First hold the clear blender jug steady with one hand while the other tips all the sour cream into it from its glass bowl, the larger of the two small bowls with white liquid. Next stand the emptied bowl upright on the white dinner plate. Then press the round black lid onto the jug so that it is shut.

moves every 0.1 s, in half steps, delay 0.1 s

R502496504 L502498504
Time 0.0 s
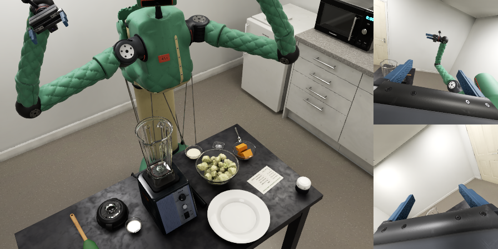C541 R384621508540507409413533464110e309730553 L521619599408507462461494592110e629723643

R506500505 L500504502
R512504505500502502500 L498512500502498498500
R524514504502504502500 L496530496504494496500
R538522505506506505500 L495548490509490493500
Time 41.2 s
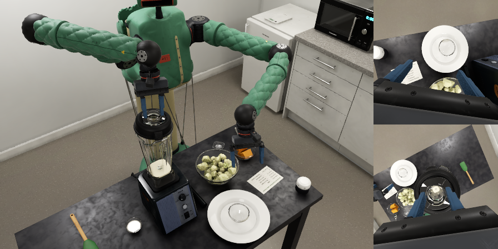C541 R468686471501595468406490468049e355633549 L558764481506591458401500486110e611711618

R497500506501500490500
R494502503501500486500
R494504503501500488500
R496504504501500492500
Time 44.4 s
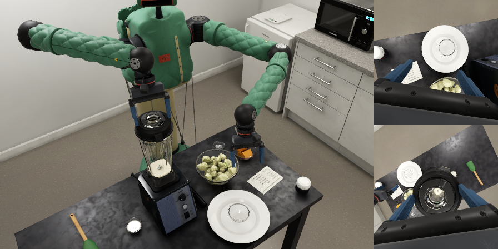C541 R467691470511594468405500468108e349639548 L558764481506591458401500486110e611711618

hold
R504508504
R504500504
R501482506
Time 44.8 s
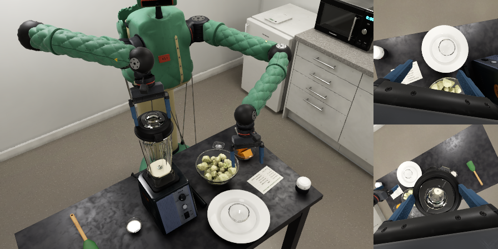C541 R467691470510594468405500468108e349639548 L558764481506591458401500486110e611711618

R501462510
R496440522500500500500
R491430535
R483430553
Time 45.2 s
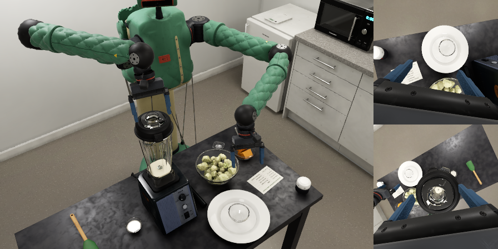C541 R467683472510595469405500468108e348637551 L558765480506591458401500486110e611711618

R480438567
R477448578
R475462580
R477472574
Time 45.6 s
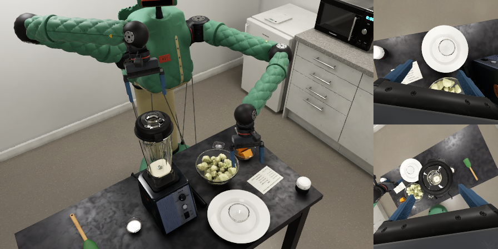C541 R462671486510594469405500468108e341635558 L558764481506591458401500486110e611711618

R482478567
R488486551
R491490533
R497494516
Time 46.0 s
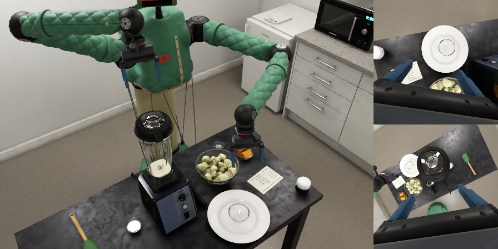C541 R458668497510594469405500468108e336636561 L558764481506591458401500486110e611711618

hold
hold
hold
R499496506
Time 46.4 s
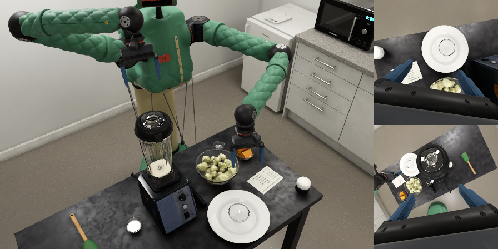C541 R458668498510595469405500468108e335636562 L558764480506591458401500486110e611711618

hold
hold
hold
hold
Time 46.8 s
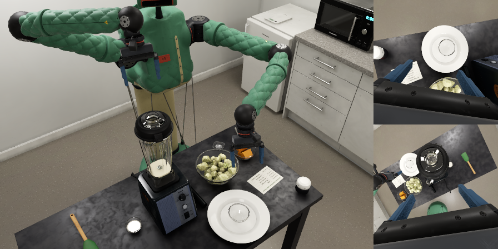C541 R458668498510595469405500468108e335636562 L558764481506591458401500486110e611711618

hold
hold
hold
hold
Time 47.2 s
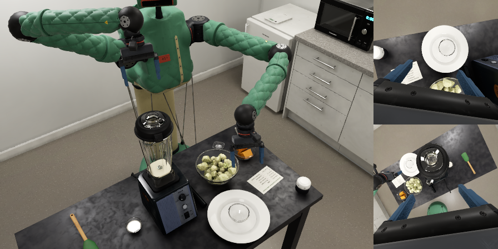C541 R458668498510595469405500468108e335636562 L558764481506591458401500486110e611711618

hold
hold
hold
hold
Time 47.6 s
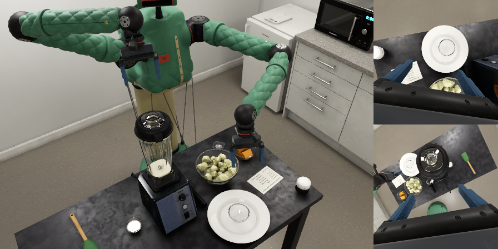C541 R458668498510595469405500468108e335636562 L558764481506591458401500486110e611711618

done
